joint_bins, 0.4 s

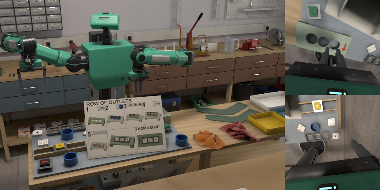R joints 4 115 11 101 117 -99 15, 440 -537 367, 0 0 -100, 0 -100 0, 110. L joints 98 24 -80 106 -81 100 -95, 511 36 253, 3 0 -100, 3 -100 0, 20. Torso joints 600. Base. Camera 2071 -631 942, -84 37 -39, 41 91 0

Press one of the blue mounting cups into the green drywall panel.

128 128 128 127 128 128 127 255 119 179 123 150 114 121 105 47 127 128 128 128
